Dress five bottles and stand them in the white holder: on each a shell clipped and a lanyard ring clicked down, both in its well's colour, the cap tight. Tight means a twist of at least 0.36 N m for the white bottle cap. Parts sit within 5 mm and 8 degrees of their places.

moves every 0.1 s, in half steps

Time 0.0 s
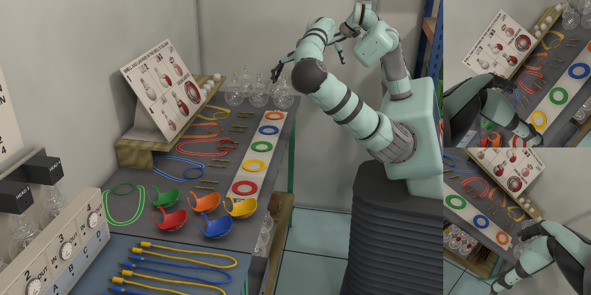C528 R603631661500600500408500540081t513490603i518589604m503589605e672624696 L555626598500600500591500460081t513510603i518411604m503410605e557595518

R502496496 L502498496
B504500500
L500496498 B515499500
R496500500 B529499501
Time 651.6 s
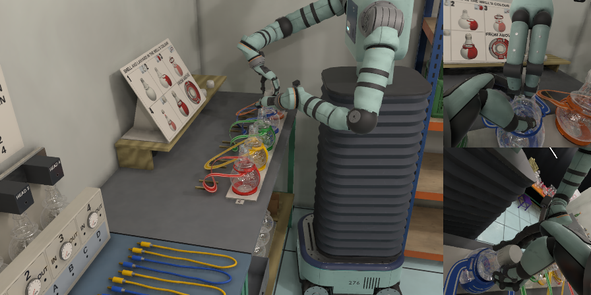C528 R545659656500600500570500428039t513513604i520565605m505564606e567612730 L544673655507564577598509483043t514489605i520438605m505430605e607646558

R502498500500506500500t500499500i500495500m500495500
R502498500500542500500i500495500m500494500
R502498500500582500500i500495500m500494500
R502498502500600500500i500495500m500494500
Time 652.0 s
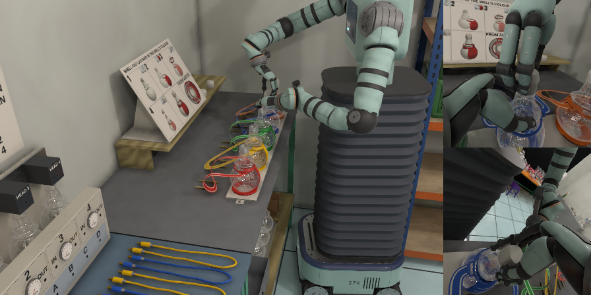C528 R545659656500600500543500410034t512512604i520559605m505558606e570614737 L544673655507564577598509483043t514489604i520437605m505430605e607646558

R502498502500604500500i500495500m500500499e537518556
R502498502500604502500i500494500
R502498500498604502500i500494500e531528524
R502500498498604502500t501507500i500497499m500495499
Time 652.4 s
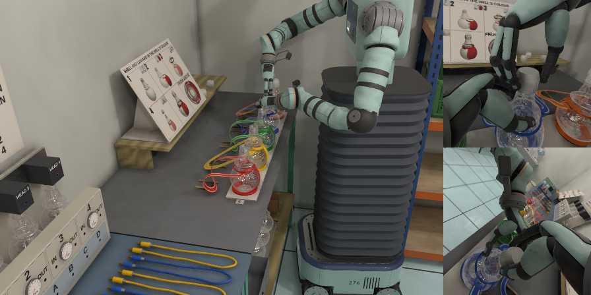C528 R545659656500600501466501406032t512512604i520554606m506559605e577618746 L544673656507564577598509483043t515488604i520436605m505429605e606646558

R500500500500606502500t501516497i499494497m499490497
R498498500500606502500t502524495i498490496m499486496e523558455
R500498500500606502500t502523494i498489496m499485495
R502498502502606502500t501522494i498488496m499483494
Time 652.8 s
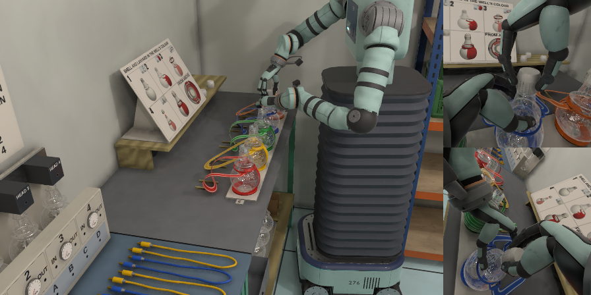C528 R544659656501600499409501460025t513518604i520552605m505559606e582630737 L544673656507564577598509483043t515488604i520436605m506429605e607646558

R502498502502598502500t501522494
R502498500502562502500
Rm500483494
hold
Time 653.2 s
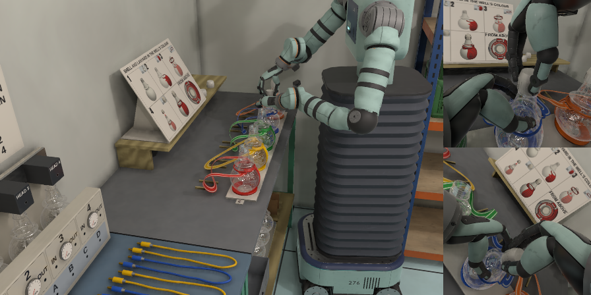C528 R544659656500600499400500506025t513518604i519551605m505558606e587639724 L544673656507563577598509483043t515489604i520437605m506430605e607646558

hold
R502498502500500500500
hold
Rt500522494i499491497
hold
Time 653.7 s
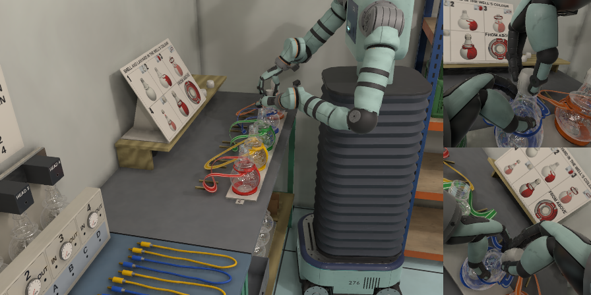C528 R544659656500600500400500506025t513517604i520551605m505558606e587639723 L544673656507564577598509483043t515489604i520438605m506430605e607646558

Rt500514497i499494499m500490497
R504498502500498500500t500502500i499499500m500498500
R506498502502496500500t500499500i499501500m500501500
Rt500498500i500501500
